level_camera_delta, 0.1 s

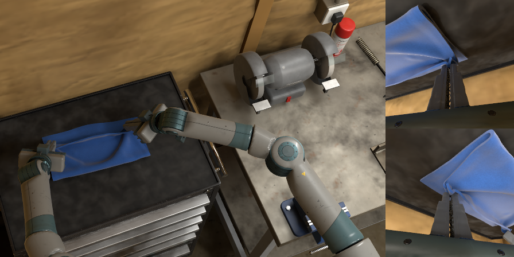R -9 1748 924, -53 78 32, -52 0 -85, 3. L -249 1742 837, 4 71 71, -100 0 6, 3. Camera 2753, 10 88 47, 99 -12 0

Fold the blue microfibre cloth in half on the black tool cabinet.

R499500500500500500501 L498505504500500500497
